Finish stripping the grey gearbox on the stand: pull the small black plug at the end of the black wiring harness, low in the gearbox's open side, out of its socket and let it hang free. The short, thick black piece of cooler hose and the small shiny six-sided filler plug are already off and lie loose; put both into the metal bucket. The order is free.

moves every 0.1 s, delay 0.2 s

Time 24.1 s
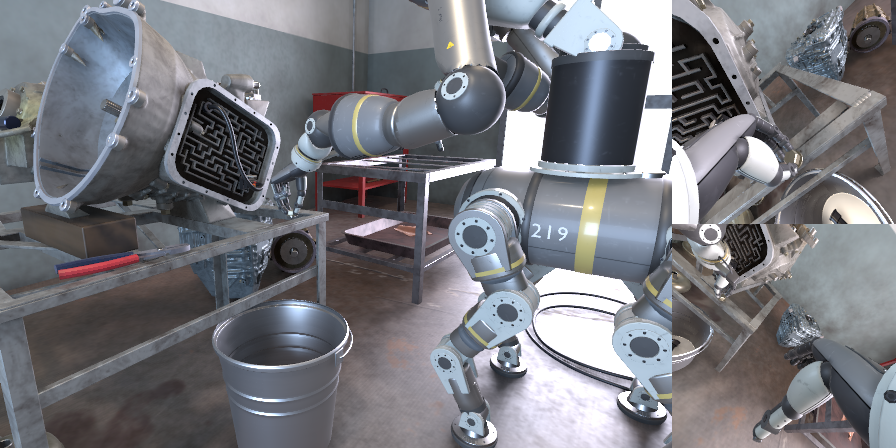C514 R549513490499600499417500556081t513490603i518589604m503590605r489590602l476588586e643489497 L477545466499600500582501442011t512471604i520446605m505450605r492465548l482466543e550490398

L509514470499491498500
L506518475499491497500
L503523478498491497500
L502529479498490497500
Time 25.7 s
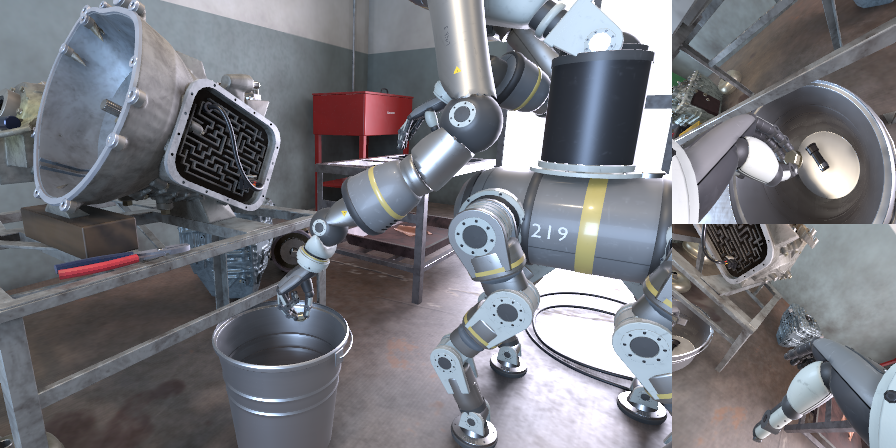C514 R549513490499600499417500556081t513490603i518589604m503590605r489590602l476588586e643489497 L482597440517598497597483481011t512472605i520446605m505451605r491464547l482465543e551501416

L500538499500497498500
L500536500500497498500
L500529500499497498500
L500521499
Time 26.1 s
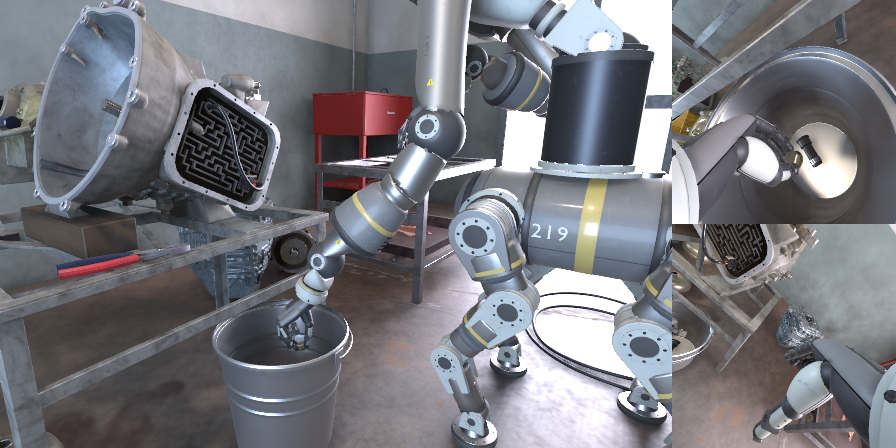C514 R549513490499600499417500556081t513490603i518589604m503590605r489590602l476588586e643489497 L482616440521598498597479486011t512472605i520446605m505451605r491464547l482465543e539505427

L500511499500499499500
hold
hold
hold
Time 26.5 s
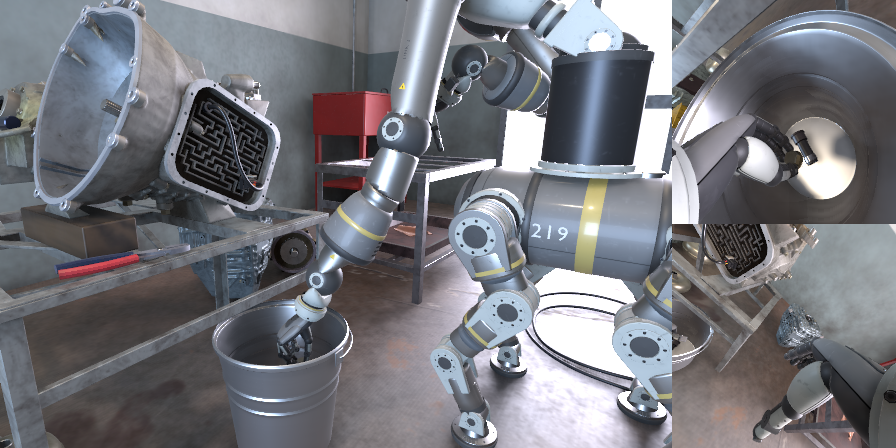C514 R549513490499600499417500556081t513490603i518589604m503590605r489590602l476588586e643489497 L482620440522598498597478488011t512472605i520446605m505451605r491464547l482465543e530505433

Lt501491497i499507498m500502499
Lt500497499i500502499m500501499
Lt500501500i500499500m500499500
hold
Lt500501500i500499500m500499500
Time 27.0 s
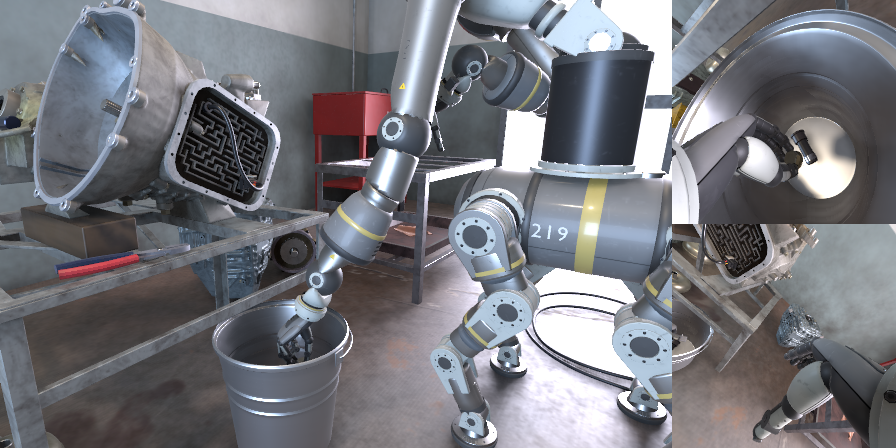C514 R549513490499600499417500556081t513490603i518589604m503590605r489590602l476588586e643489497 L482620440522598498597478488013t512473605i520446605m505450605r491464547l482465543e530505433

Li500499500m500499500
Lt500503500i500497500m500497500
Lt500507500i500493500m500492500r500501502l500500501
Lt500510500i500491500m500489500r500502503l501502503
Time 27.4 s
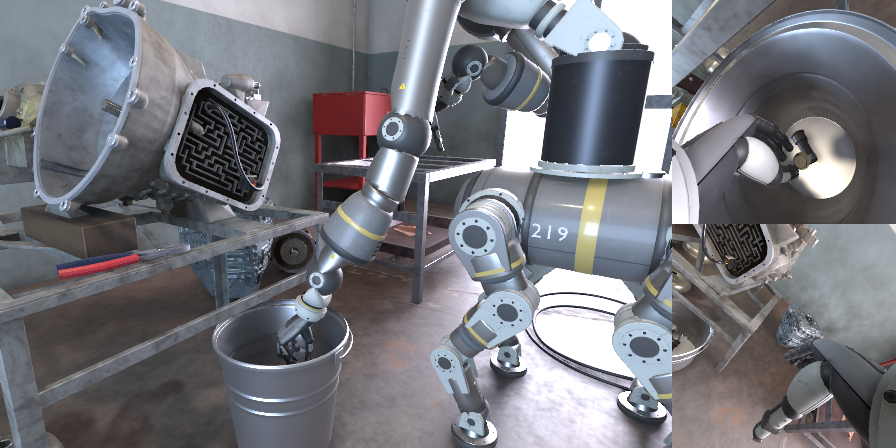C514 R549513490499600499417500556081t513490603i518589604m503590605r489590602l476588586e643489497 L482620440522598498597478488018t512475605i520443605m505448605r491464547l482465543e530505433

Lt501511500i500490500m500488500r500502506l500502504
Li500494500l500501502
Li500498500l500500501
Li500501500r500500502l501500501
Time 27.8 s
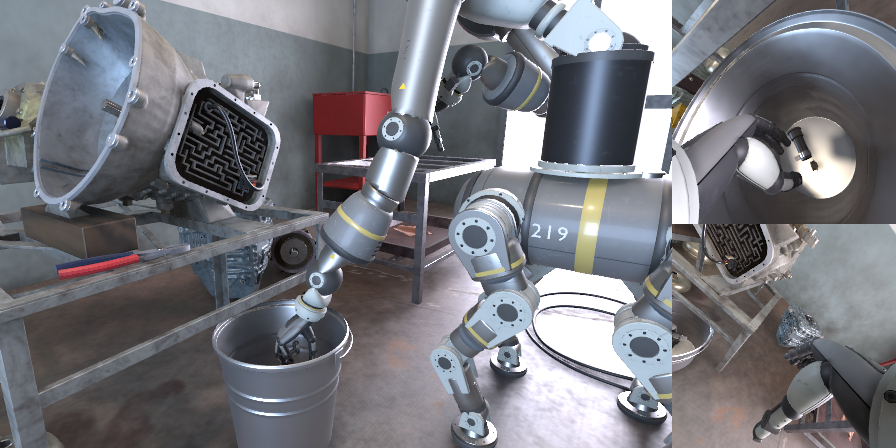C514 R549513490499600499417500556081t513490603i518589604m503590605r489590602l476588586e643489497 L482620440522598498597478488039t513486605i520433605m505436605r491466552l482467547e530505433

hold
Lr500500502l501500501
Ll500500501
Ll500500501
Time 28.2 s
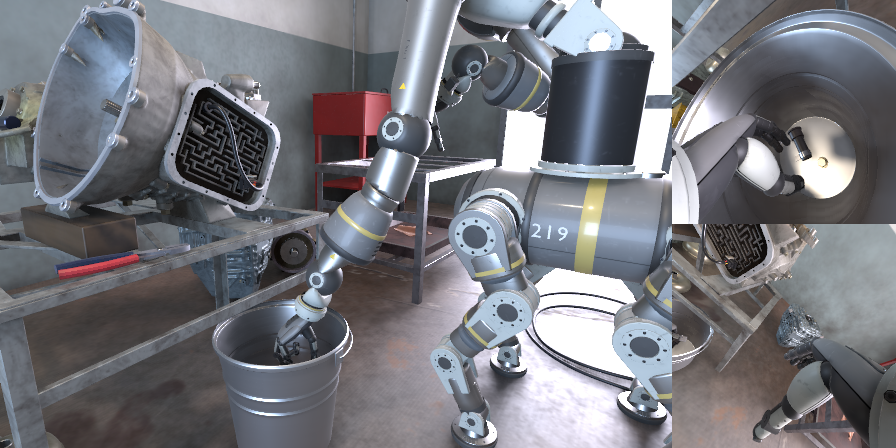C514 R549513490499600499417500556081t513490603i518589604m503590605r489590602l476588586e643489497 L482620440522598498597478488041t513487605i520434605m505434605r491466555l482467548e530505433

Ll500500501
Ll500500501
L500499500l500500502
L500491500
L500480500501499499500t500501500i500499500m500499500l501500501
L500468500502497499500
L500460501503496500500
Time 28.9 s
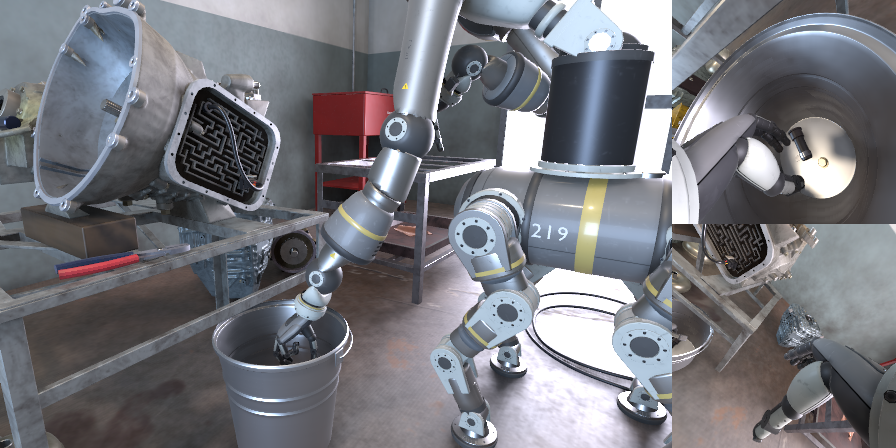C514 R549513490499600499417500556081t513490603i518589604m503590605r489590602l476588586e643489497 L482617440522597498597478488041t513487605i520434605m505434605r491466555l482467550e537505428

L501456501503496499500t500502500i500499500m500498500
L500454502503497499500
L499454502504496499500i500498500
L499454500505494498500
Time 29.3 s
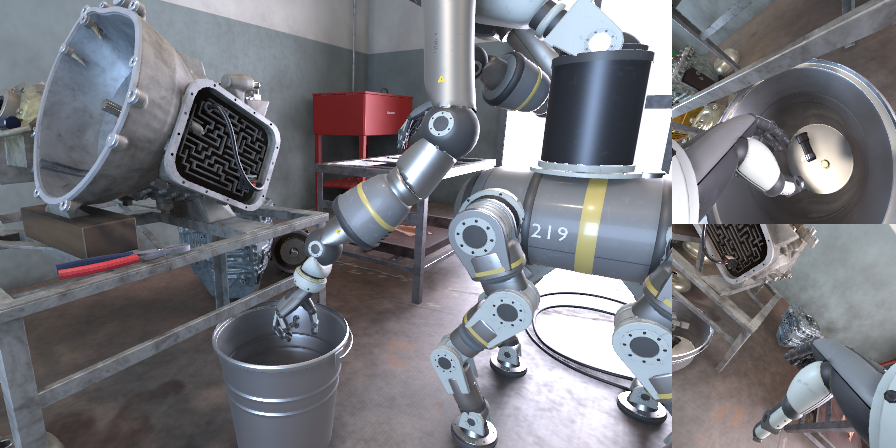C514 R549513490499600499417500556081t513490603i518589604m503590605r489590602l476588586e643489497 L482599440524597503597477493044t513489605i520433605m505433605r491466555l482467550e551501417

L499454501507491497500
L499455502508490497500
L499455503509489497500
L499455503509489497500
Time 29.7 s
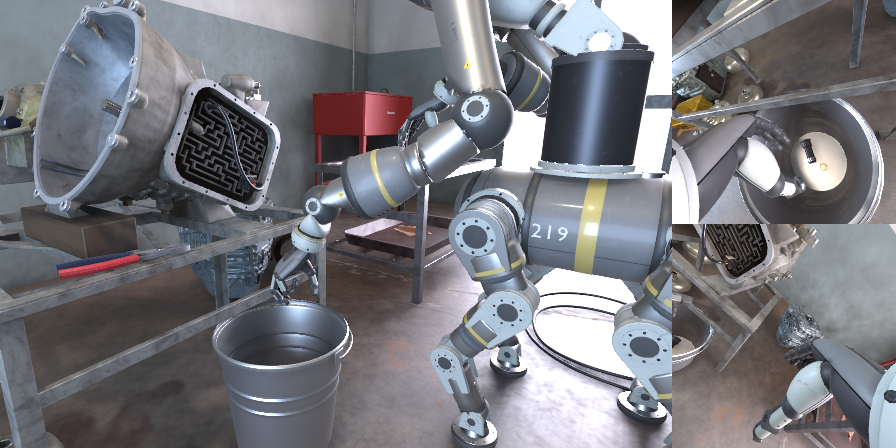C514 R549513490499600499417500556081t513490603i518589604m503590605r489590602l476588586e643489497 L482576441526595516596474503046t513490605i520431605m505432605r491466555l482467550e559496409

L500455504509489496500
L499457505508489496500
L499465505507491497500
L499474504505494498500
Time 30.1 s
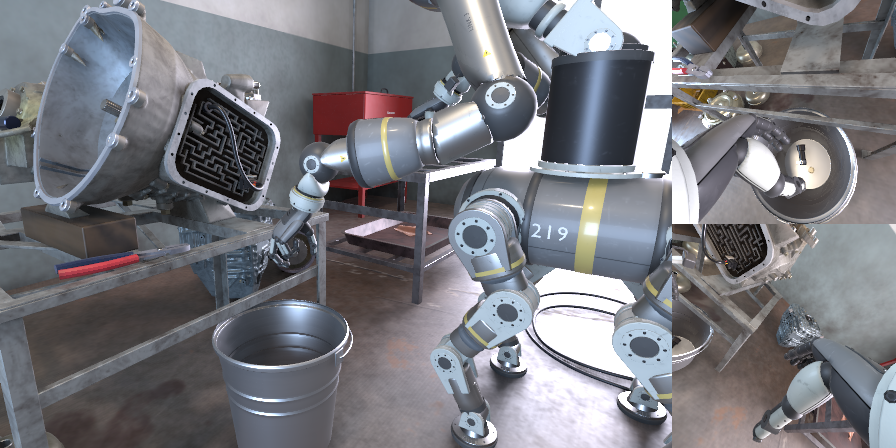C514 R549513490499600499417500556081t513490603i518589604m503590605r489590602l476588586e643489497 L482555443526591533593468515046t513490605i520431605m505432605r491466555l482467550e564494406

L499486502503497499500
L500496500501499500500
hold
hold
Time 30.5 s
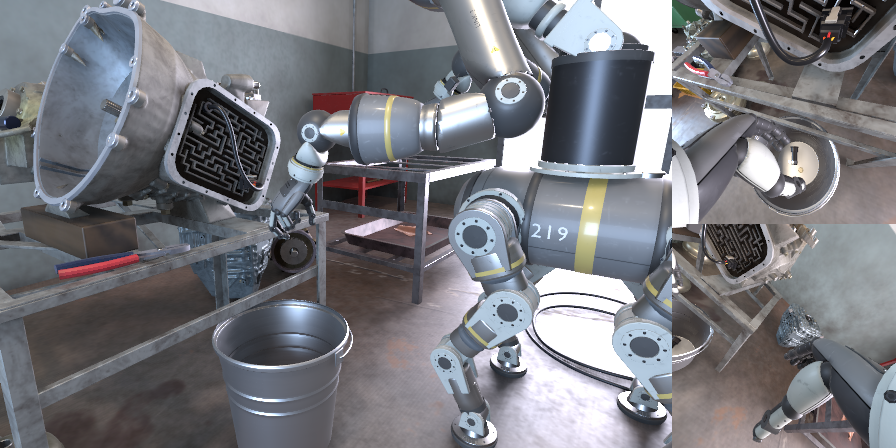C514 R549513490499600499417500556081t513490603i518589604m503590605r489590602l476588586e643489497 L482548444525589539592465519046t513490605i520431605m505432605r491466555l482467550e565493406

hold
L500500501501499500500e499499498
L499500502502496500500e500499498
L499499504504493500500e501499499
L498497507507489500500e503499500
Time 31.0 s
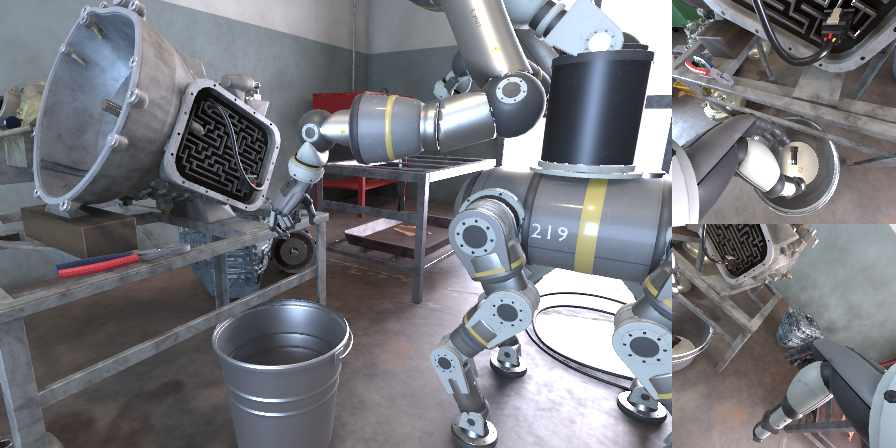C514 R549513490499600499417500556081t513490603i518589604m503590605r489590602l476588586e643489497 L482548444525588540592465520046t513490605i520431605m505432605r491466555l482467550e565493405

L498496509510484499500e505499501
L497496510513481499500e506499502
L496494510515478499500e507499502
L495493510517475497500e507499502
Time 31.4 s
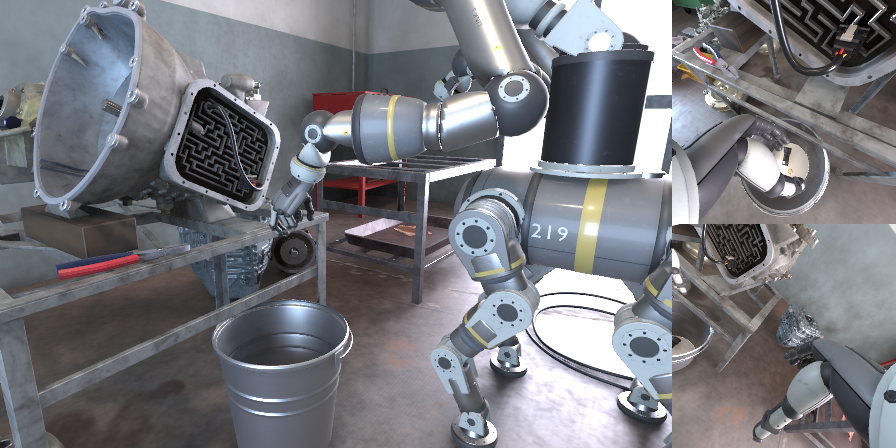C514 R549513490499600499417500556081t513490603i518589604m503590605r489590602l476588586e643489497 L481547448516582555586461534046t513490605i520431605m505432605r491466555l482467550e567492406

L495492511519473496500e508499502
L495490510521471496500e509498502
L495489509523470495500e510497501
L495489507524470494500e509497501
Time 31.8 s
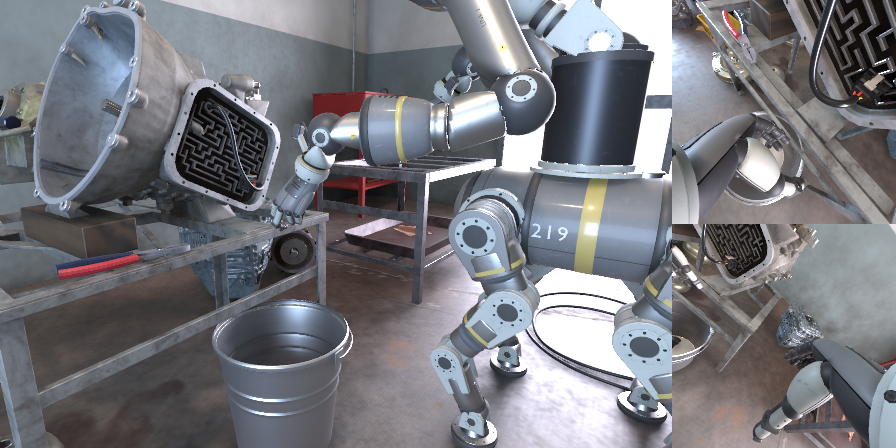C514 R549513490499600499417500556081t513490603i518589604m503590605r489590602l476588586e643489497 L478543453493563577566446551046t513490605i520431605m505432605r491466555l482467550e570492407

L495489505524471494500e510498502
L495489503525472493500e510498503
L496489502525473493500e509497502
L497490500524475493500e508497502
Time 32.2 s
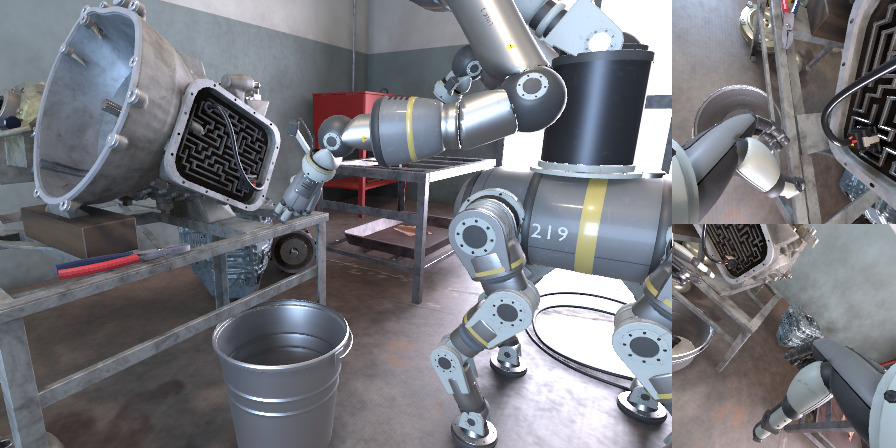C514 R549513490499600499417500556081t513490603i518589604m503590605r489590602l476588586e643489497 L475537457455531584532418548046t513490605i520431605m505432605r491466555l482467550e574491408

L498492499523477493500e508498502
L498493499521480493500e507498502
L499494499518483494500e505498501
L500495499515486495500e505498501
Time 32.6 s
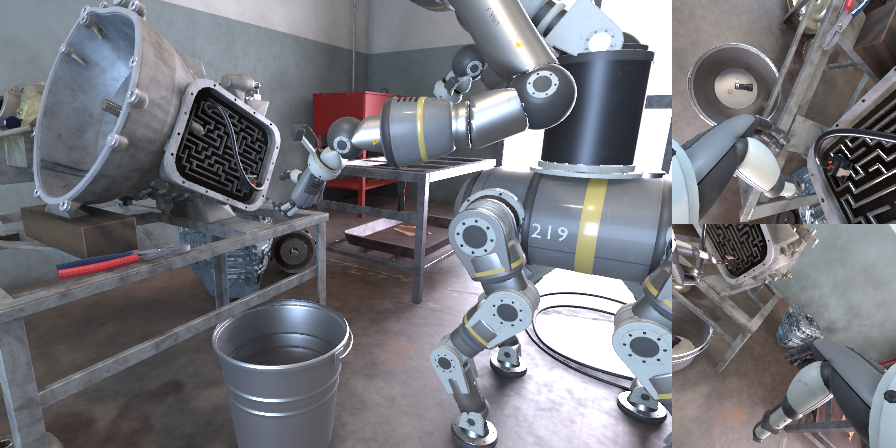C514 R549513490499600499417500556081t513490603i518589604m503590605r489590602l476588586e643489497 L474533457432512572512404527046t513490605i520431605m505432605r491466555l482467550e578490409

L500496499512490496500e504499501
L500497499509493497500e502499501
L500499499505496499500
hold
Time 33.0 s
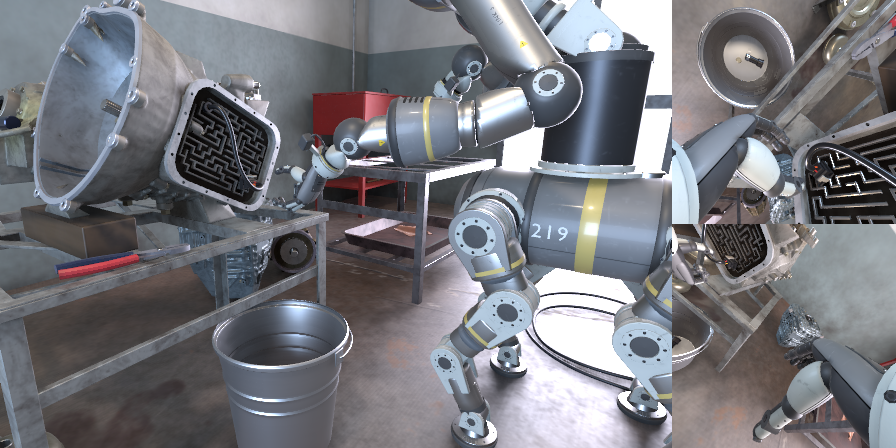C514 R549513490499600499417500556081t513490603i518589604m503590605r489590602l476588586e643489497 L473531456420503560501400507046t513490605i520431605m505432605r491466555l482467550e579489409

hold
L499500500
L497500502
L494500504t500499500
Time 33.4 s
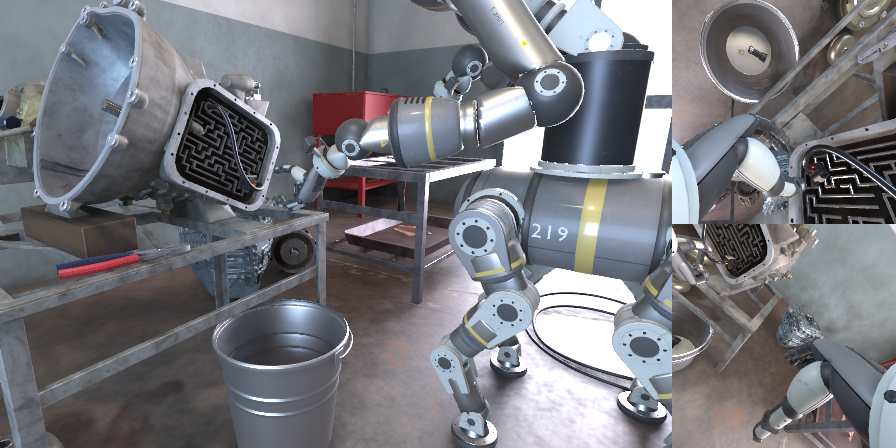C514 R549513490499600499417500556081t513490603i518589604m503590605r489590602l476588586e643489497 L473530456418502558501400504046t513490605i520431605m505432605r491466555l482467550e580489409

L491500506i500501500
L488500508i500502500m500501500
L487500509t500495499m500502500l500500499
L487500509t500499500m500501500l500500499
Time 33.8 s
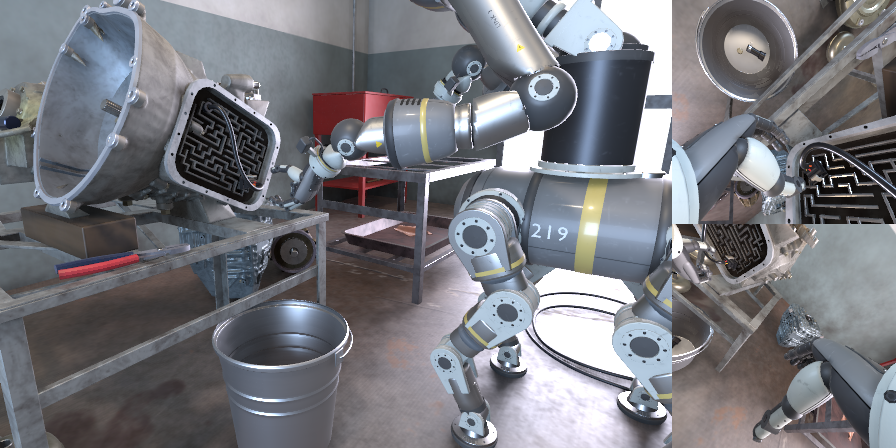C514 R549513490499600499417500556081t513490603i518589604m503590605r489590602l476588586e643489497 L470530458418502558501400504045t513489605i520432605m505432605r491466555l482467550e577492412

L487500509l500499500
L487500510t499500500i500502500m500501500l500500501e488509507
L488500509t500497500i500501500e488508507
L488500508t500492499i499503500m500503500r500500498l500500499e489507508
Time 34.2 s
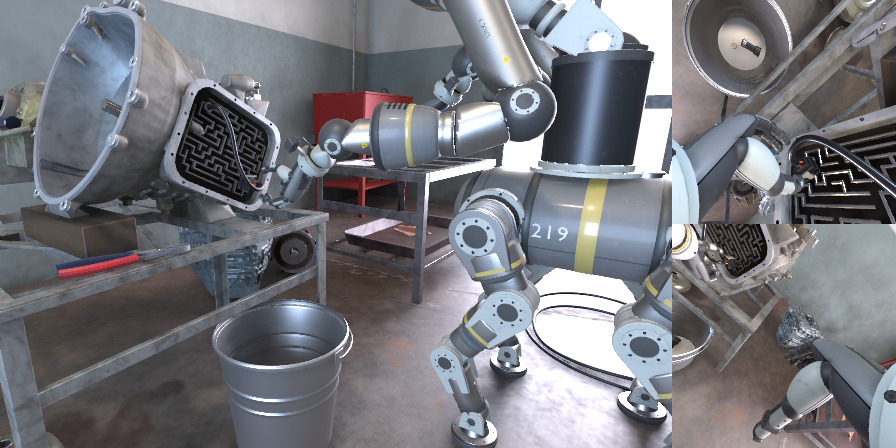C514 R549513490499600499417500556081t513490603i518589604m503590605r489590602l476588586e643489497 L463530463418502558501400504042t513487605i520433605m505433605r491466555l482467550e571496416

L490500507t500498500i500502500r501500500l501500500e490506507
L493500505t500498500i500502500m500501500e493504505
L496500503t500503500m500501500r500500501e496502503
Lt500502500e498501501
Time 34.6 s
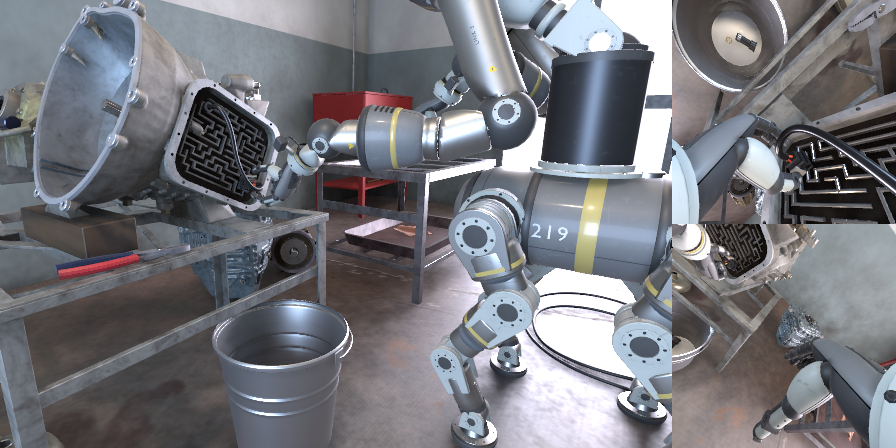C514 R549513490499600499417500556081t513490603i518589604m503590605r489590602l476588586e643489497 L459530466418502558501400504035t513483604i520436605m505436605r492466555l482467550e567499419

hold
hold
Lt500499500i500502500m501501500
Lt500495500i500505500m501504500
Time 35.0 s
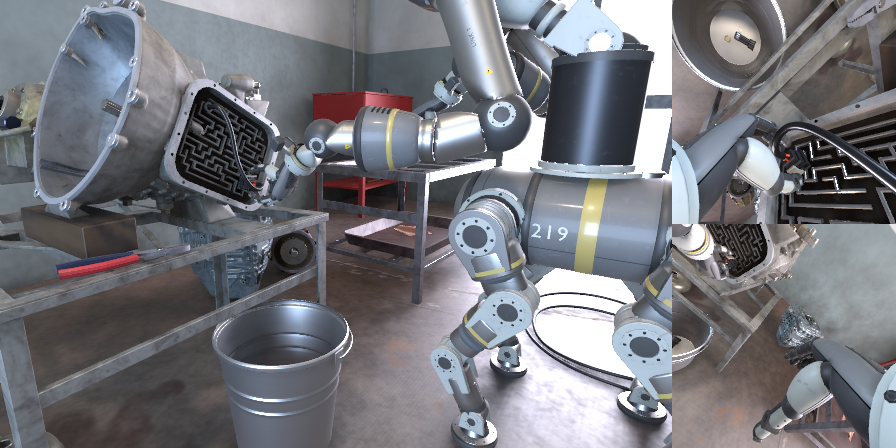C514 R549513490499600499417500556081t513490603i518589604m503590605r489590602l476588586e643489497 L459530466418502558501400504036t513485604i520436605m505436605r492466555l483467550e567499419

hold
Lt500496500i500505500m500504500
Lt500496500i500505500m500504500
Li500505500m500504500
Lt500499500i500505500m500504500
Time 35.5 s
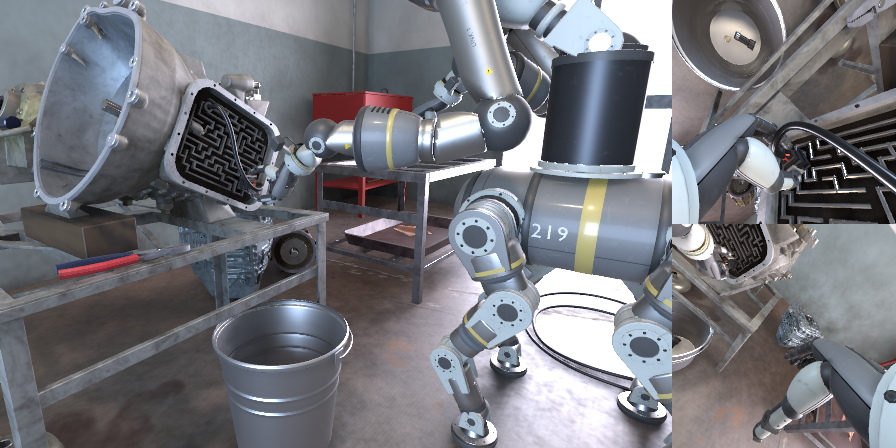C514 R549513490499600499417500556081t513490603i518589604m503590605r489590602l476588586e643489497 L459530466418502558501400504026t513480604i520443605m506441605r492466555l483467550e567499419

Lt500501500i500501500m500504501
Lm500504501
Lt500493499i499504499m499501499
Lt501483495i499509497m499506496r500500498l500500498
Lt502474491i498514495m499511494
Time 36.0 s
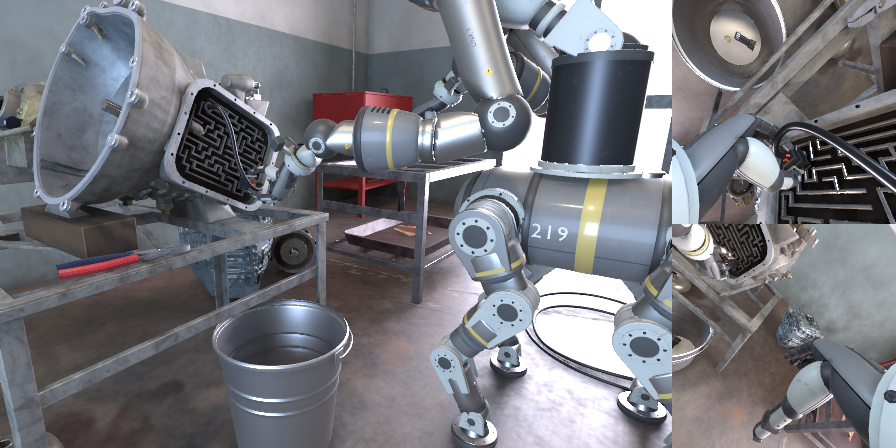C514 R549513490499600499417500556081t513490603i518589604m503590605r489590602l476588586e643489497 L459531466418502558501400504022t513479605i520445606m505445605r492466555l483467550e567499419

Lt503474490i498514495m500512495r500500497
Lt503475491i498515495l501500498
Lt503477492r500500498
Lm499512495r500500498l501500498
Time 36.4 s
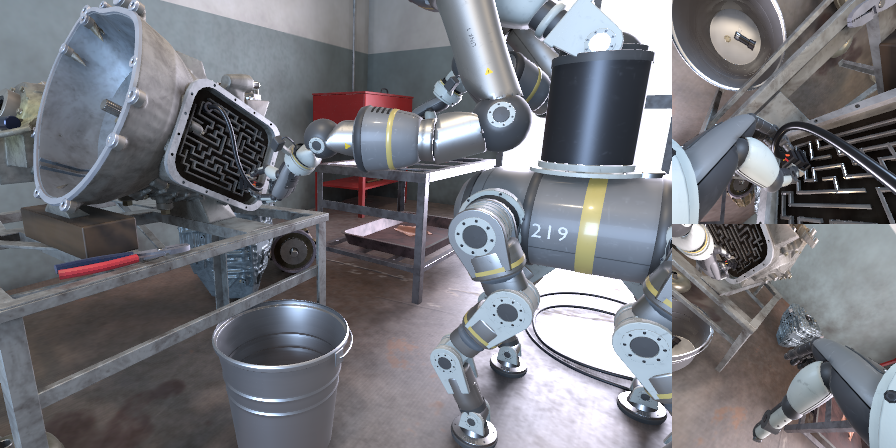C514 R549513490499600499417500556081t513490603i518589604m503590605r489590602l476588586e643489497 L459531466418502558501400504017t513476603i520446605m506446604r492466553l482467548e567499419

Lr500500498l500500498
hold
Lm499511495r500500498l500500498
L501500499
L502500498
Lr500499498l500499499
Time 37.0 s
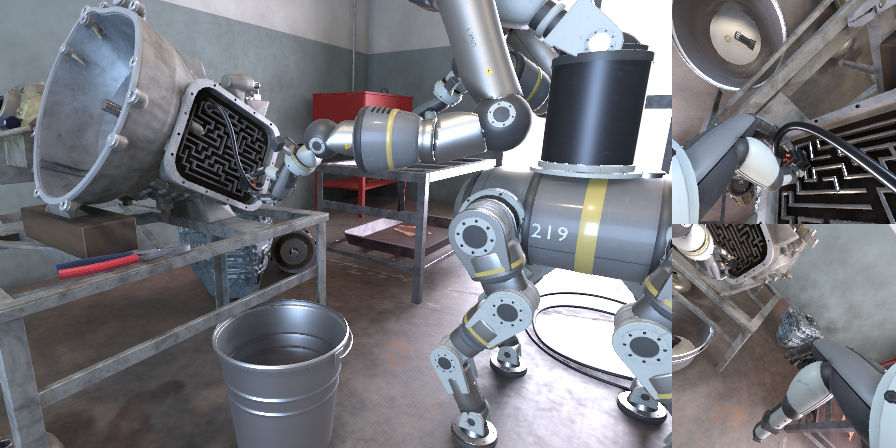C514 R549513490499600499417500556081t513490603i518589604m503590605r489590602l476588586e643489497 L459531466418502558501400504017t513476604i521446605m506446605r492466550l482467545e567499419

L503500498
hold
L503500497
L504500497
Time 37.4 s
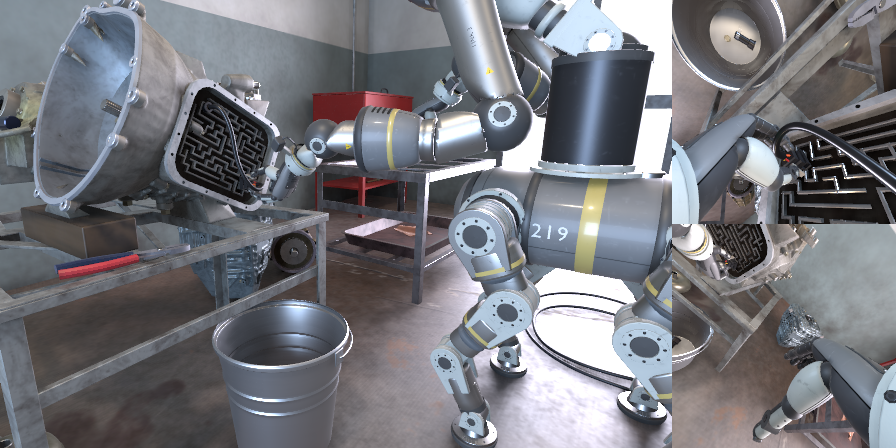C514 R549513490499600499417500556081t513490603i518589604m503590605r489590602l476588586e643489497 L459531466418501558501400504017t513475604i521446605m506445605r492466548l482466544e567499419

L505500496
L505500496
L505500496
L502500498
hold
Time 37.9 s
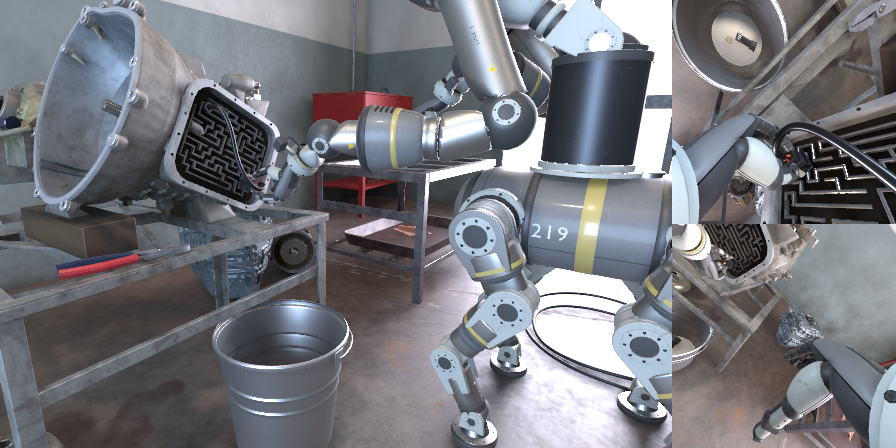C514 R549513490499600499417500556081t513490603i518589604m503590605r489590602l476588586e643489497 L461531465418502558501400504016t513475604i521446605m505446604r492466548l482466544e569498418

L500499500
hold
hold
L501500499
L503500498
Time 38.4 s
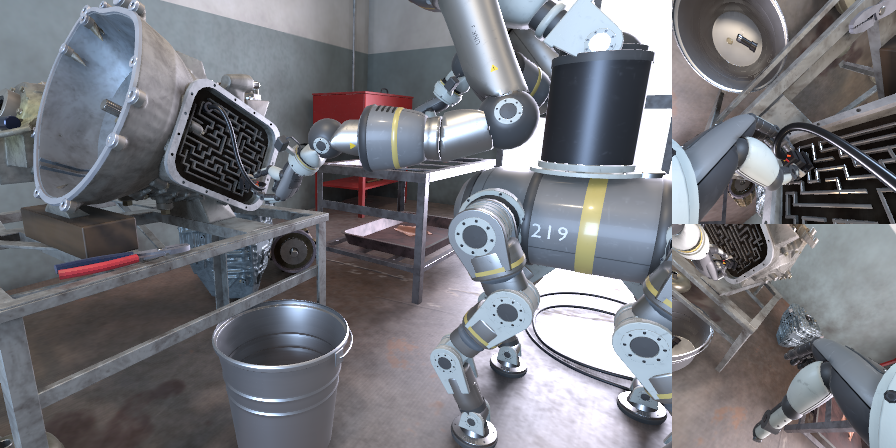C514 R549513490499600499417500556081t513490603i518589604m503590605r489590602l476588586e643489497 L461530465418502558501400504016t513475604i521447605m505446604r492466548l482466544e569498418

L505500497t502478491i497515494m499510496r500499499l500499499
L506500496
L506500495
L506500495
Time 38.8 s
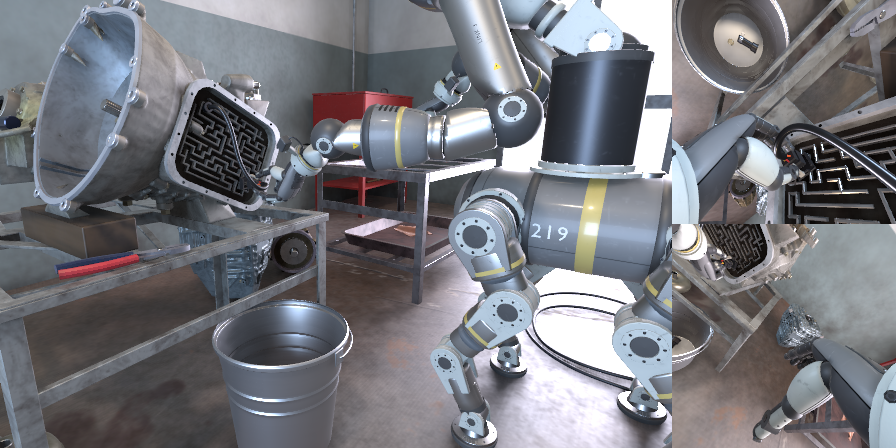C514 R549513490499600499417500556081t513490603i518589604m503590605r489590602l476588586e643489497 L463530464418502558501400504016t512475604i520447605m505446604r492465547l482465543e571497416

L505501494498502500500
L504502493497504501500
L503502494497505501500
L501503495496505501500
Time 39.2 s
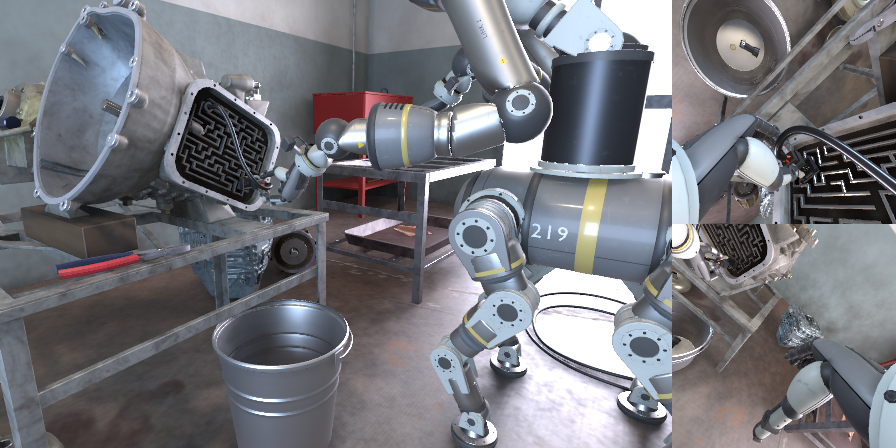C514 R549513490499600499417500556081t513490603i518589604m503590605r489590602l476588586e643489497 L465531461421503561502400507016t512475604i520447605m505447604r492465547l482465543e572495412

L499504494495506502500
L499504493495507502500
L498504494495507502500e488491480
L497505494495506502500m500509497r499499500e487491482
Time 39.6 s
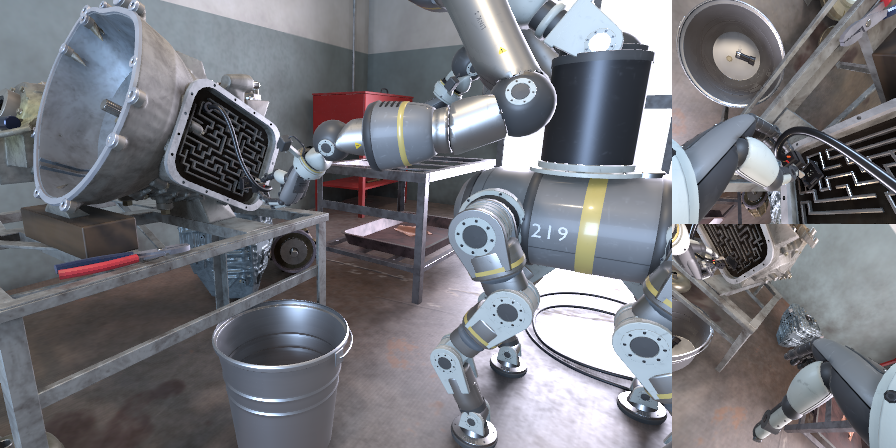C514 R549513490499600499417500556081t513490603i518589604m503590605r489590602l476588586e643489497 L465532458426505567505401513016t512475604i520447605m505447604r492465547l482465543e568492405

L497504494496505502500
L498503496497504501500
hold
hold
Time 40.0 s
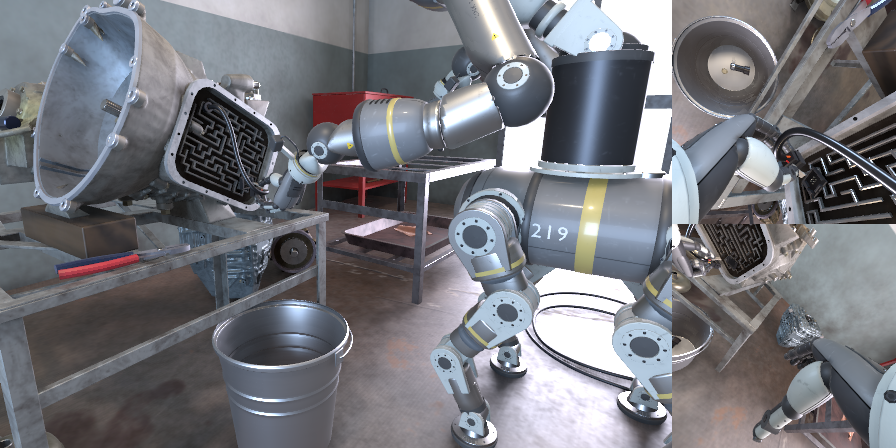C514 R549513490499600499417500556081t513490603i518589604m503590605r489590602l476588586e643489497 L464534456431508572509402519016t512475604i520448605m505447605r491464547l482465543e563488399

hold
Lt502482494i498511497m500506498
Lt500494498i499504499m500502499
Lt500501500i500499500m500499500
hold
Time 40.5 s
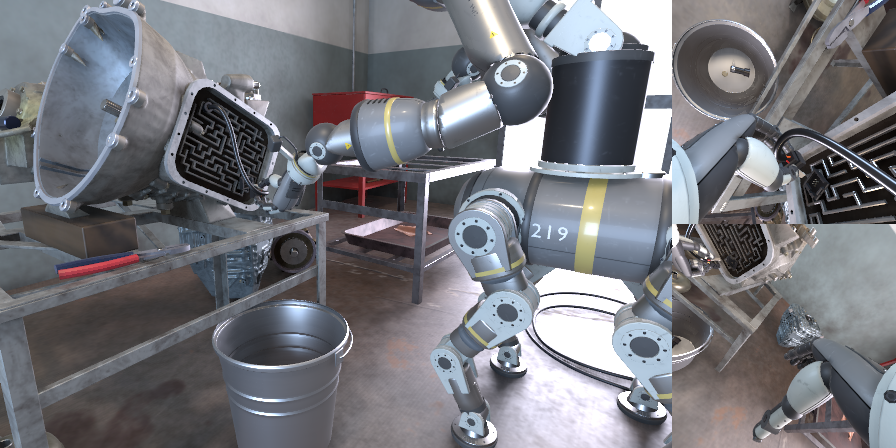C514 R549513490499600499417500556081t513490603i518589604m503590605r489590602l476588586e643489497 L464534456432508573509402519017t512476604i519447605m506447605r491464547l482465543e563488399

hold
Lt501497500i500500499m500499500
Lt501499499i500498500m500497500
Lt501503499i500493500m500493500r500501502l500501502
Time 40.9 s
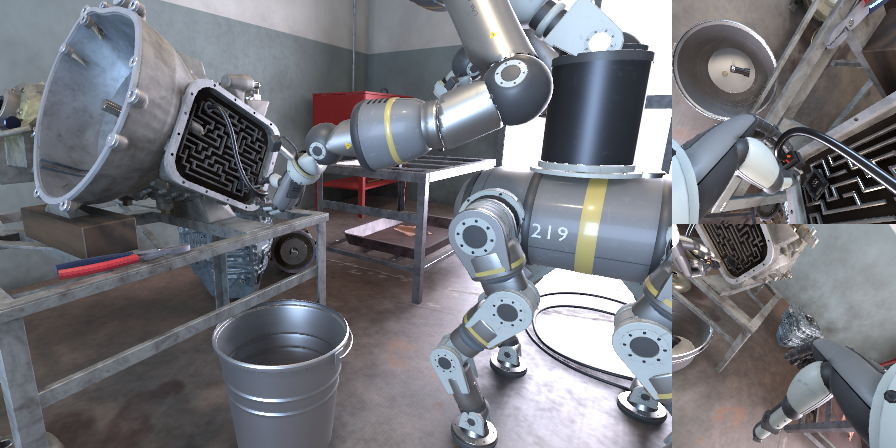C514 R549513490499600499417500556081t513490603i518589604m503590605r489590602l476588586e643489497 L464534456432508573509402519023t512480605i520445605m505445605r491464547l482465543e563488399

Lt501508499i500488500m500489500r500501503l500501503
Lt501511500i500487500m500488500r501503504l501502503
Lt500511500i500489500m500490500r500501505l501501504
Lt500506500i500494500l500500503
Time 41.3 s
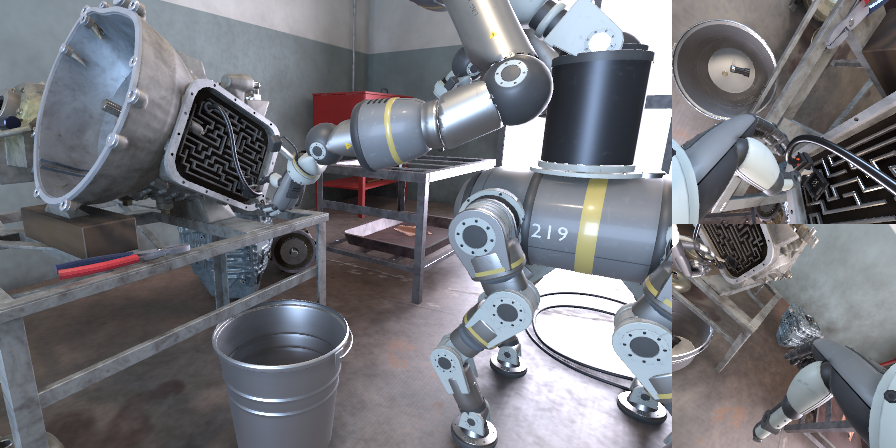C514 R549513490499600499417500556081t513490603i518589604m503590605r489590602l476588586e643489497 L464534456432508573509402519041t513487604i520434605m506434605r491466550l482466545e563488399

Li500498500l500500503
Lr500500502
hold
Lr500500502l501500501
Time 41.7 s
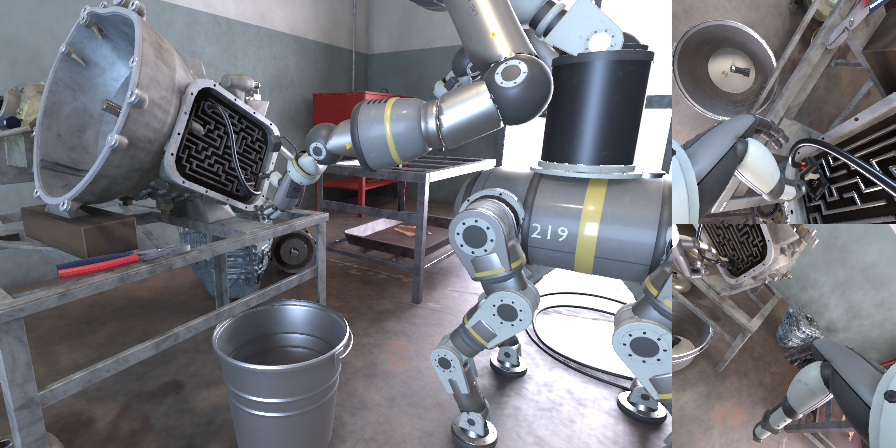C514 R549513490499600499417500556081t513490603i518589604m503590605r489590602l476588586e643489497 L464534456432508573509402519052t513493604i520428605m506428605r491466555l482467550e563488399

Lr500500501
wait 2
L504500497t500501500
L508500494i500499500
L512499490m500499500
L515499488
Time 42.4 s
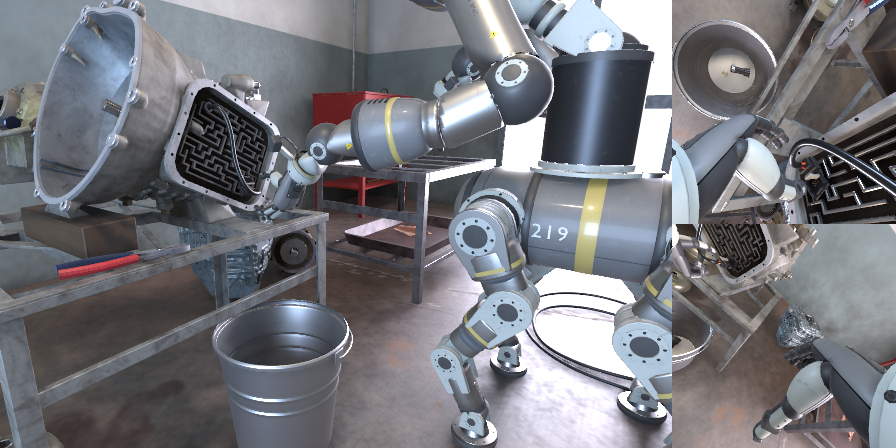C514 R549513490499600499417500556081t513490603i518589604m503590605r489590602l476588586e643489497 L465535455432508573508402519052t513493604i520428605m506428605r492466555l482467550e565487398

L517499487499501500500t500503500i500498500m500497500
L517498487499502501500t500501500i500499500m500499500
L516498487497504502500t500504500i500496500m500497500
L516497488495506502500t500501500i500499500m500499500
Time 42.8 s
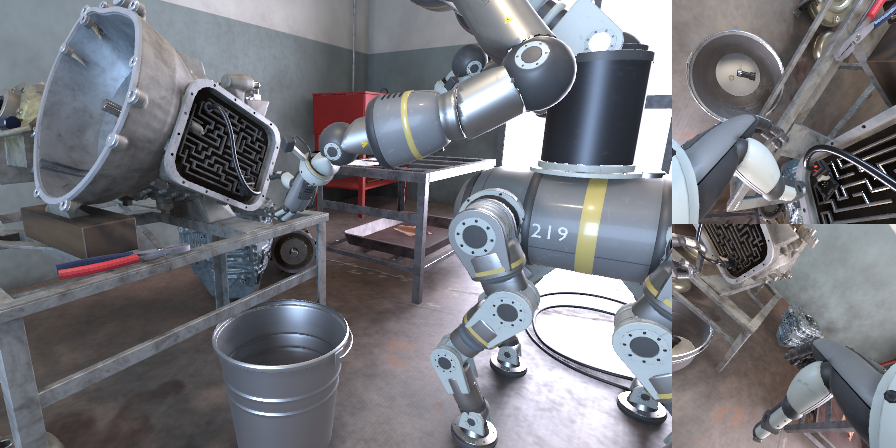C514 R549513490499600499417500556081t513490603i518589604m503590605r489590602l476588586e643489497 L473534449433509573509402520056t513495604i520427605m506426605r492466555l482467550e569480392

L517495488494508502500t500504500i500496500m500496500
L517494488495508502500t500500501i500499500m500499500
L516495488495507502500t500504500i500497500m500496500
L516495489495507502500t500500501i500500501m499500500
